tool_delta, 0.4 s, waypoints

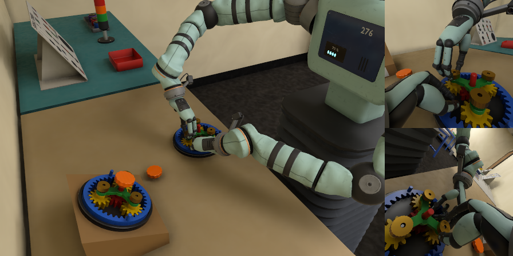R -16 567 740, 0 100 0, 50 0 -87, 17, tips 11 25 104, 18 56 105, 3 53 104. L 25 604 721, -7 73 68, 100 1 9, 0, tips 14 -31 105, 13 -47 105, 5 -37 63. Base. Camera 620, 0 60 80, 100 0 0

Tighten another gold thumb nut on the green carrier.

R499500500500500514485t505527488i499480492m501494497 L493501508499499499507t489507500i498496501m500500500 B500500500
